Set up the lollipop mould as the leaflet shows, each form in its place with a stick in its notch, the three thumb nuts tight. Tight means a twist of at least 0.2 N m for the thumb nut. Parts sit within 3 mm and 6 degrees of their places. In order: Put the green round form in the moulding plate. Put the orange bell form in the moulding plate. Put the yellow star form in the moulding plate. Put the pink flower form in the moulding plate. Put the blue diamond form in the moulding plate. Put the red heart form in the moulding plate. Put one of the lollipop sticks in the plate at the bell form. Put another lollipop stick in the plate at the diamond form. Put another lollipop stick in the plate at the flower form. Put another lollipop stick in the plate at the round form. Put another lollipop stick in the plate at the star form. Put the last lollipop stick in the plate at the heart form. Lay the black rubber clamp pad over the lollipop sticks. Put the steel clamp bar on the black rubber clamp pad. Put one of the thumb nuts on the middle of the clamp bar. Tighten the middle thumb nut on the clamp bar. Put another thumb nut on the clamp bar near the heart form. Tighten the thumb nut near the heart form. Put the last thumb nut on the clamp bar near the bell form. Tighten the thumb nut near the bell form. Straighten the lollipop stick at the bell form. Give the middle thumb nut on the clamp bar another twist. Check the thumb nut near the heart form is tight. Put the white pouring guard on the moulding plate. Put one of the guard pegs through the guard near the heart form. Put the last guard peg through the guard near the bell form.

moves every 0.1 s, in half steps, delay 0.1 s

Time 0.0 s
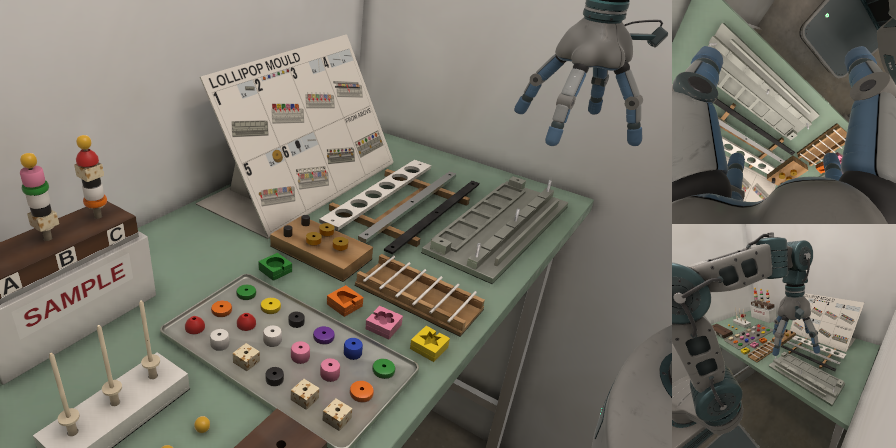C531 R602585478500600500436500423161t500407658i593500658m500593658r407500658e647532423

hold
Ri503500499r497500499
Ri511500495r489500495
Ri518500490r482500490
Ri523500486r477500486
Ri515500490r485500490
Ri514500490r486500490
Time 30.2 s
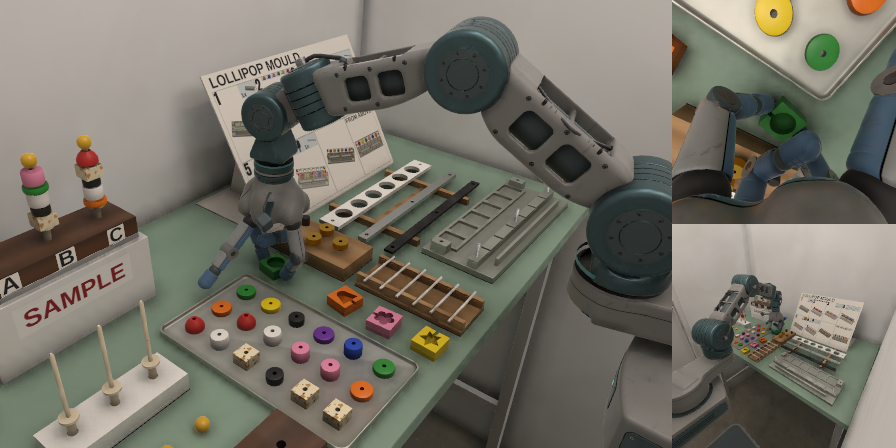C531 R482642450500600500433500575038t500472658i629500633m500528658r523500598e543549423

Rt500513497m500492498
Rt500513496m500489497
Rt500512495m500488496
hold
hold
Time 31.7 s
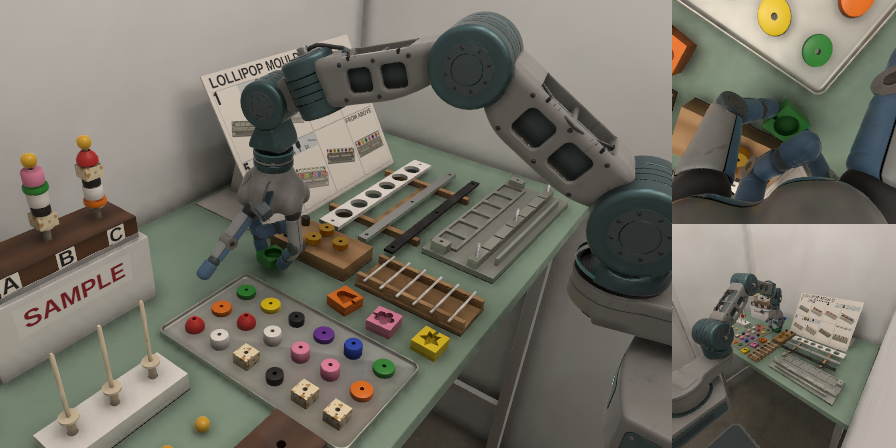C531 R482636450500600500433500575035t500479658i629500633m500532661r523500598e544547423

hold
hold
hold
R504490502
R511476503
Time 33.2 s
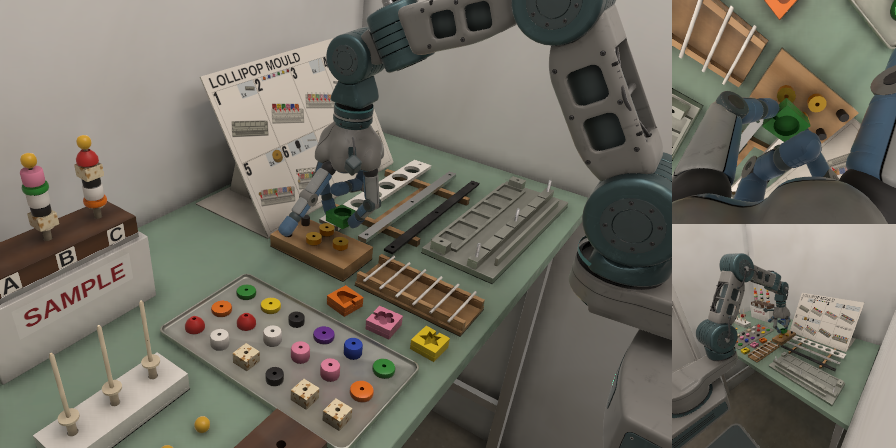C531 R515624464498600501428498570035t500479658i629500633m500532661r523500598e571527426

R593500543500496500500
R594500541500496500500
R594500541500496500500
R593500540500496500500
R592500538500494500500
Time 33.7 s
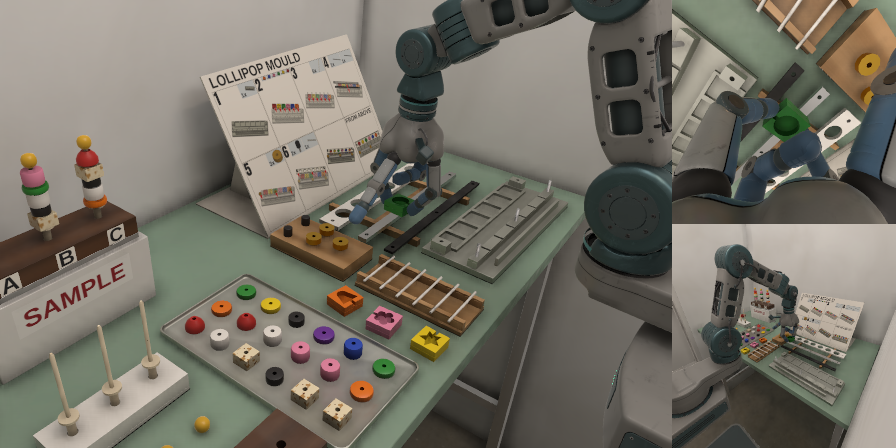C531 R538624475497600502426496567035t500479658i629500633m500532661r523500598e584523429

R590498540
R586498538500496500500
R579500533501496501500
R569504532
R560508527501498499500
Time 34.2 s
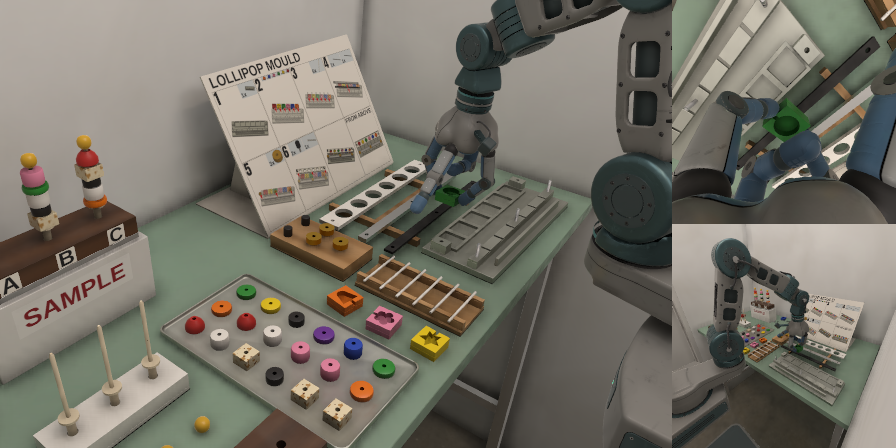C531 R561624485495600502423495563035t500479658i629500633m500532661r523500598e597521431

R547516522
R537524517
R526528514
R519524512500500500500
R512518508
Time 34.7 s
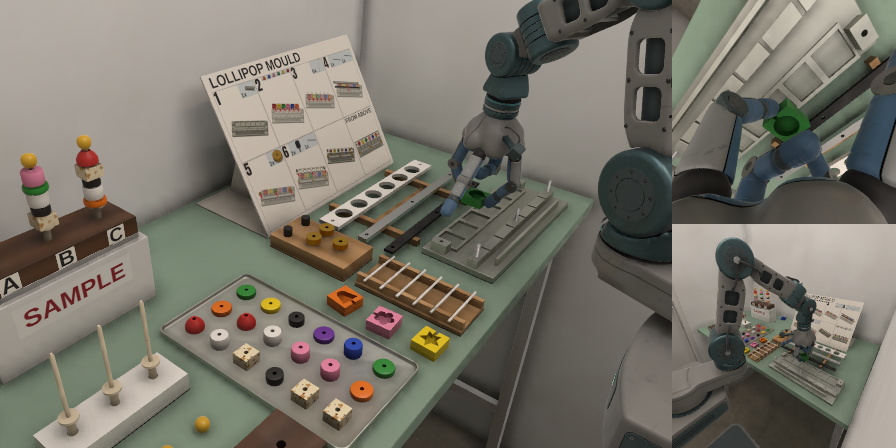C531 R573629491496600503422495562035t500479658i629500633m500532661r523500598e601522437

R510512505
hold
R503502500
hold
hold
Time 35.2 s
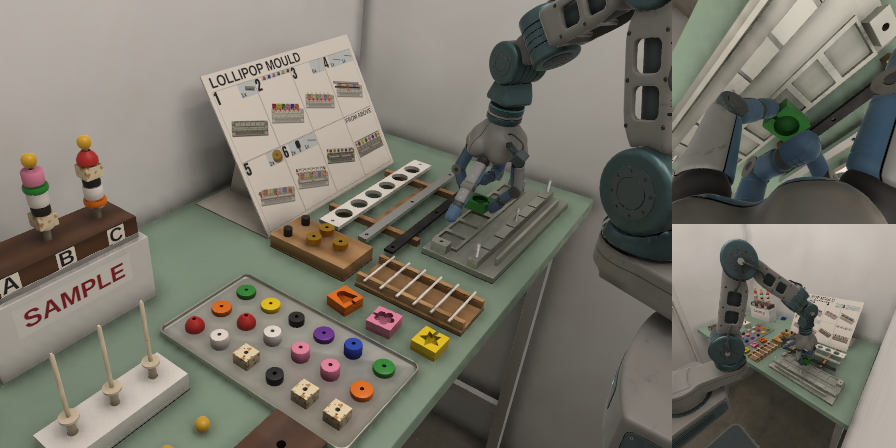C531 R575632492496600503422495562035t500479658i629500633m500532661r523500598e601522438

R500504500
R499508499
R497512497
R497514497
R499514499501500499500
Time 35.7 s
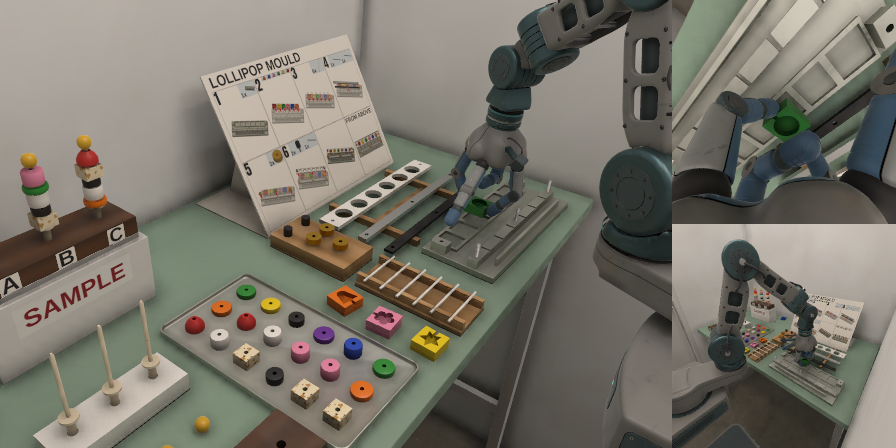C531 R575634492496600503422495562035t500479658i629500633m500532661r523500598e600522440

R500512500
R500508500
R501506499501498501500
hold
R500500500500500500500
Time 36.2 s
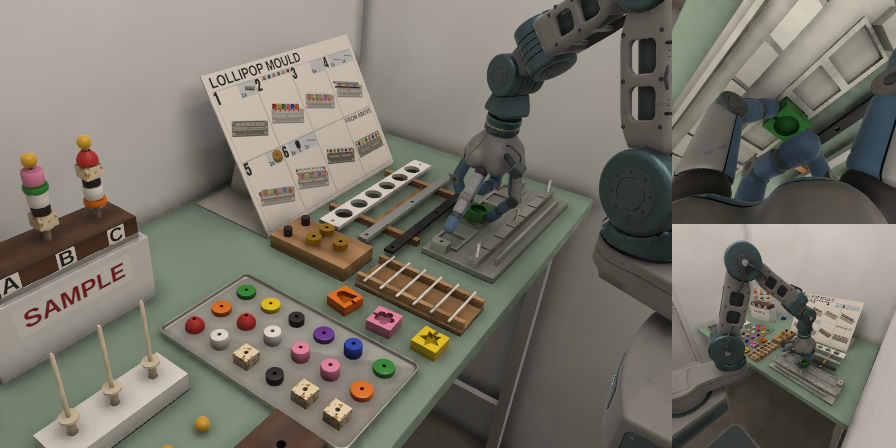C531 R575636491496600504421494561035t500479658i629500633m500532661r523500598e600523440

hold
hold
R500500497
R500502497
hold
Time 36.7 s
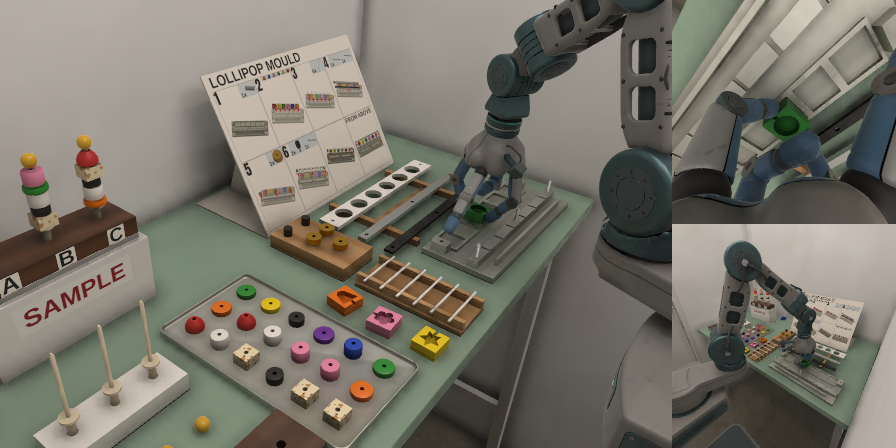C531 R575636491496600504422494562035t500479658i629500633m500532661r523500598e600523440

R500504500
R500504500
R500504500
R500504500
R500504500
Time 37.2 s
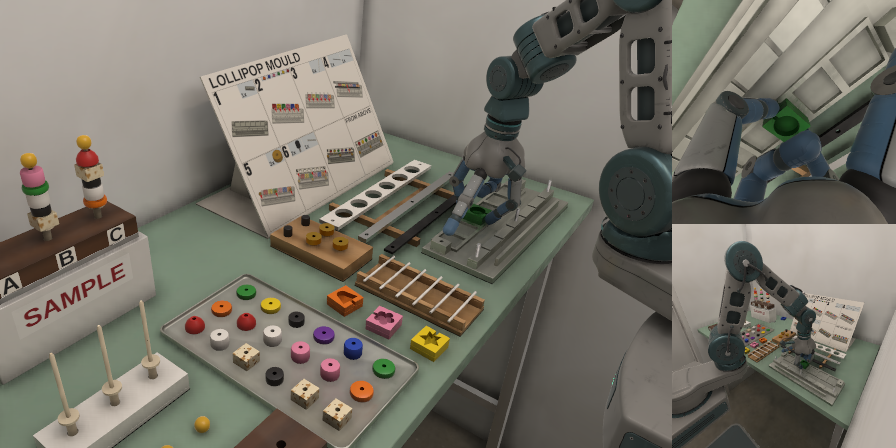C531 R575637491496600504422495562035t500479658i629500633m500532661r523500598e599523441

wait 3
R500500500
hold
R501500501
hold
R500502500
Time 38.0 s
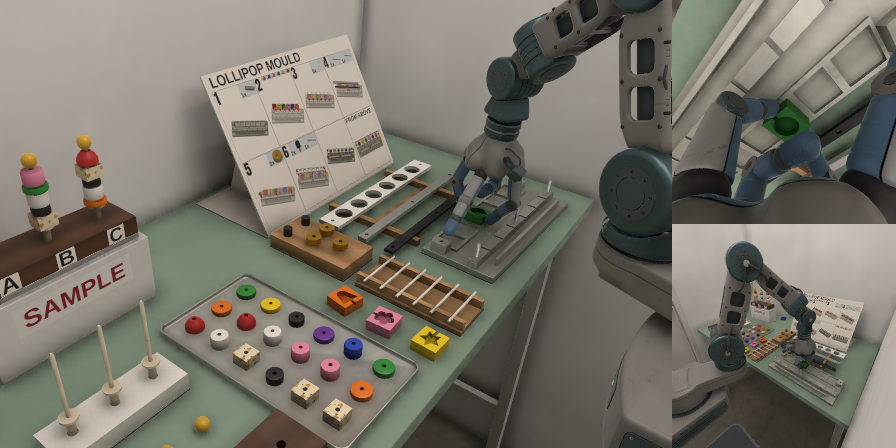C531 R575638491496600504421495562035t500479658i629500633m500532661r523500598e600523441

hold
hold
R500502500
R501502501
R501504501
hold
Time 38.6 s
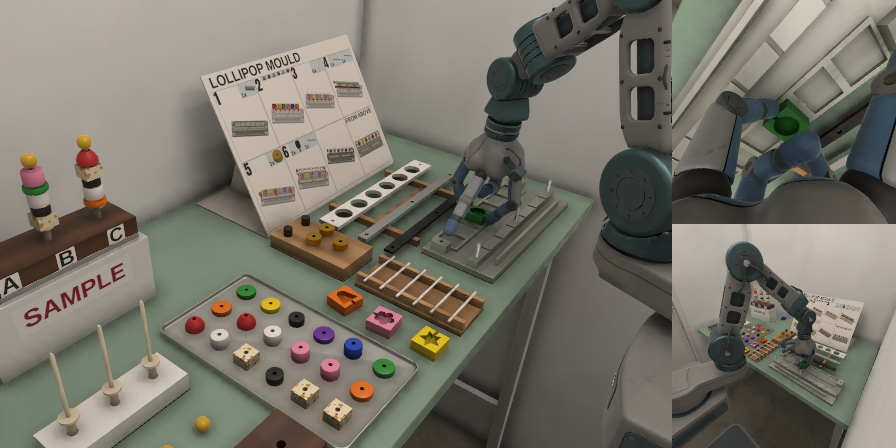C531 R575638491496600504421494562035t500479658i629500633m500533661r523500598e600523441

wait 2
R501502501
R501500501
hold
R500500503
hold
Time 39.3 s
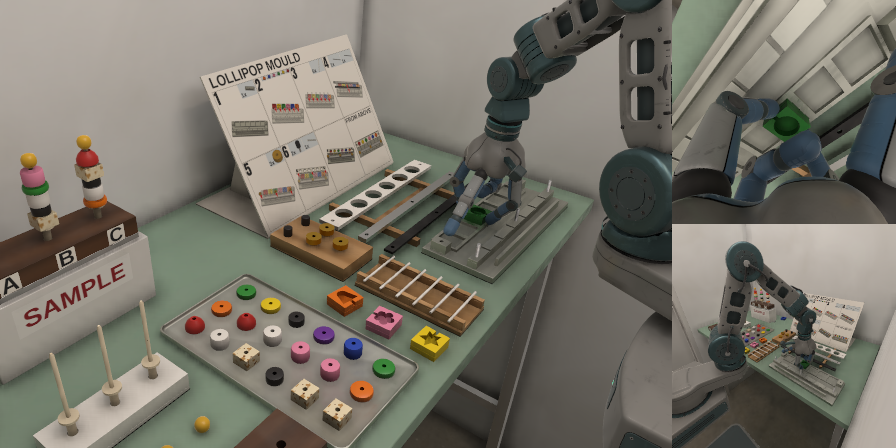C531 R575638492496600504421495562035t500479658i629500633m500533661r523500598e600523441

R501500501
hold
Rt500491499m500508500
Rt500493498m500507500
Rt500493498
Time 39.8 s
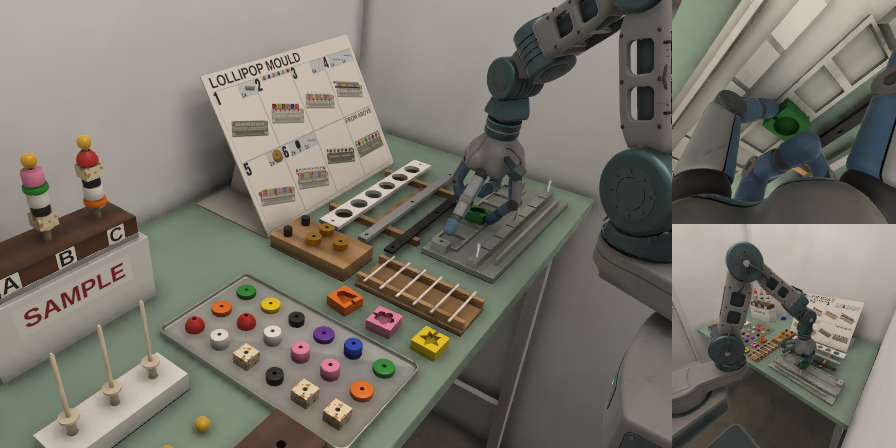C531 R575638492496600504421495562040t500476657i629500633m500535661r523500598e600523441

Rt500490499m500506499
Rt500487501
Rt500488502
Rm500501498
Rt500498501m500500498
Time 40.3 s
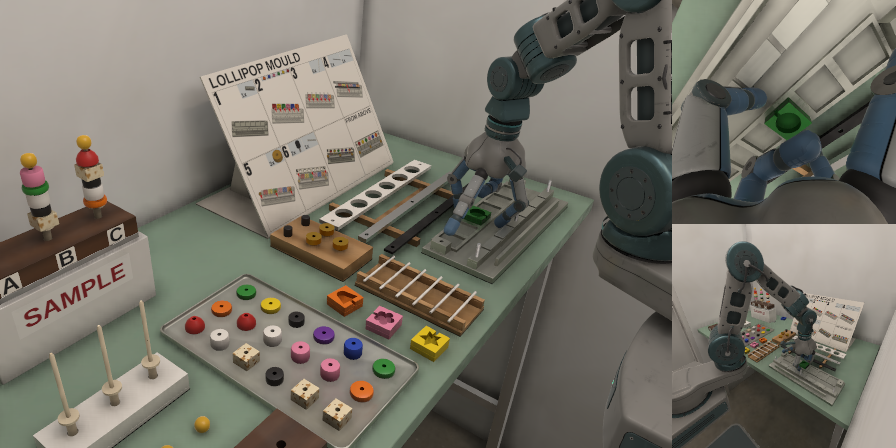C531 R575638492496600504422495562063t500460657i629500633m500542660r523500598e600523441

Rm500499498
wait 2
R500488500
R500474500
R497458497
R492448494
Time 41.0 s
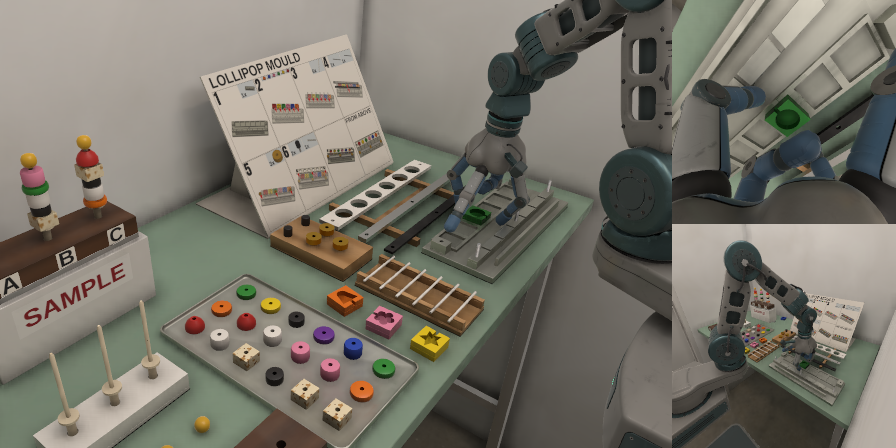C531 R575634492496600504422494562063t500459657i629500633m500541657r523500598e601522438

R476452476500502500500
R455466457499504499500
R438484440497504500500
R430498432497504500500
R427502429497506500500
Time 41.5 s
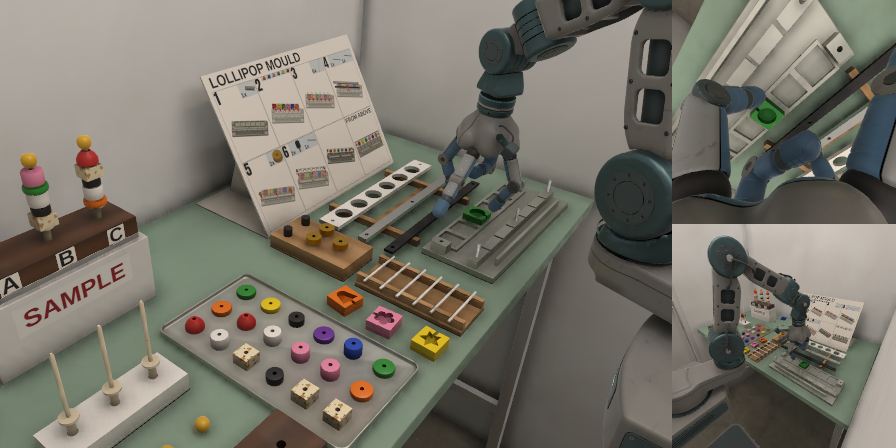C531 R566625484496600503423495563063t500459657i629500633m500541657r523500599e599520429

R426502427496506498500
R424500429497504500500
R424500429496504501500
R426500427496504501500
R424502429497504500500
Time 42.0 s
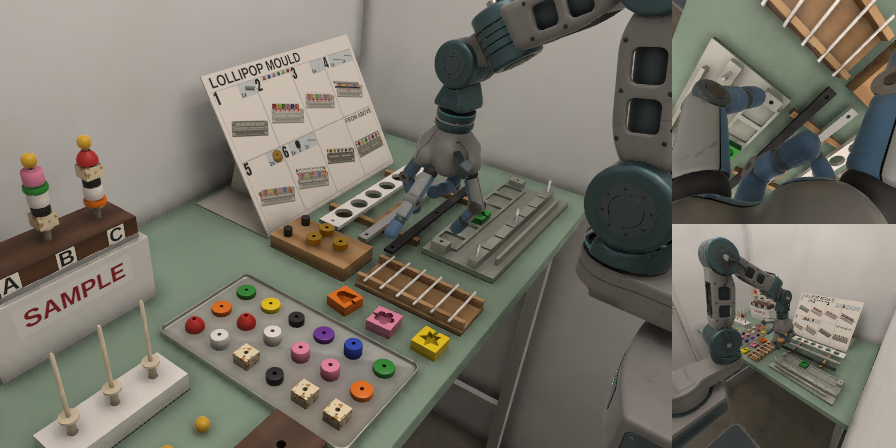C531 R545625462496600500427497568063t500459657i629500633m500541657r523500599e589520419

R425504430497504500500
R427502429496506501500
R427500429
R427500429499504501500
R431500433497504500500
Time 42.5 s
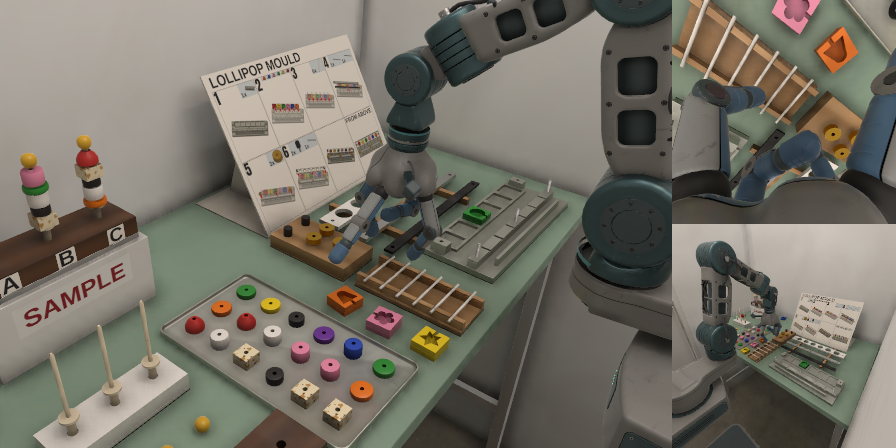C531 R525626443497600498430499571063t500459657i629500633m500541657r523500599e578522412

R439500442496504501500
R451504452
R464512463499502501500
R478522479
R492528494
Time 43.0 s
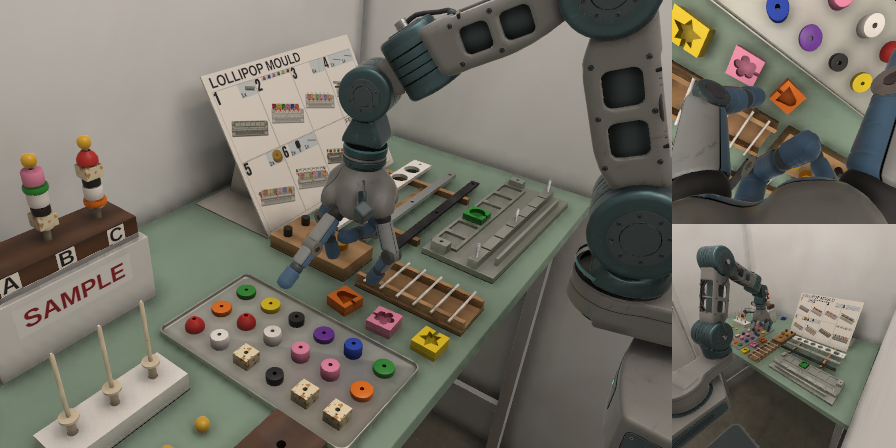C531 R512627430497600496432500573063t500459657i629500633m500541657r523500599e570523409

R500526500
R500518500
R500510500
hold
R501500501
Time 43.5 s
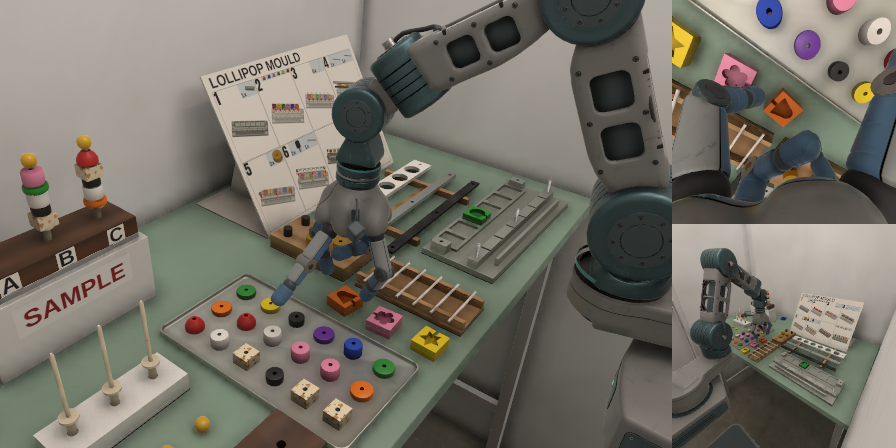C531 R510633429496600496432500573063t500459657i629500633m500541657r523500599e567525410

hold
Rt500506500m500494500
hold
hold
hold
hold
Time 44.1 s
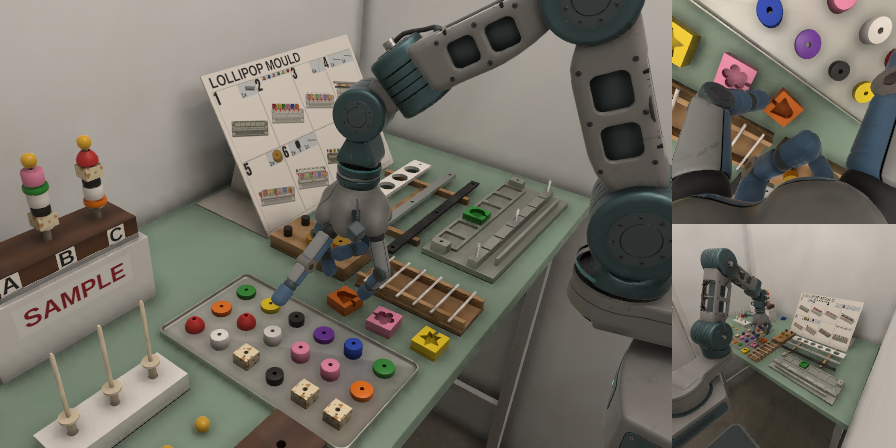C531 R511633429496600496432500573051t500465657i629500633m500535657r523500599e567525410

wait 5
R500506500
R500512500
R500520500
R500524500
R500524500
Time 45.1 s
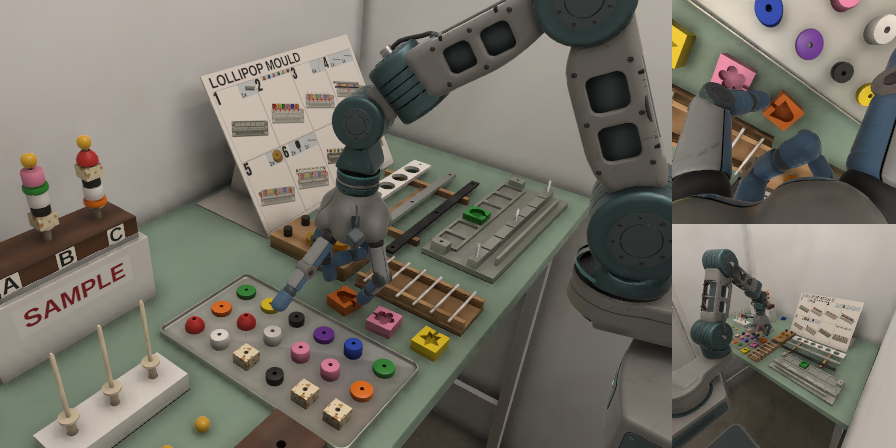C531 R510636429496600496432500573051t500465657i629500633m500535657r523500599e565526411

R500522500
R500518500
R501514501
R501510501
R500508500
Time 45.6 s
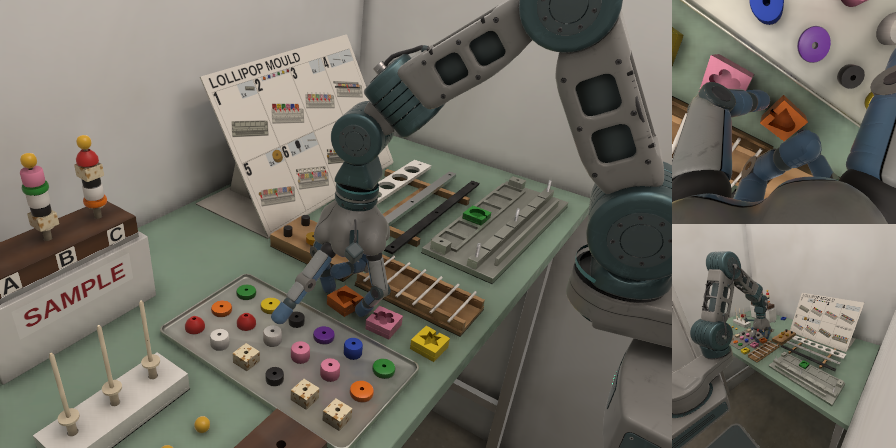C531 R510641429496600496432500573051t500465657i629500633m500535657r523500599e563527412

R500506500
R500502500
hold
hold
Rt500507500m500495501
hold
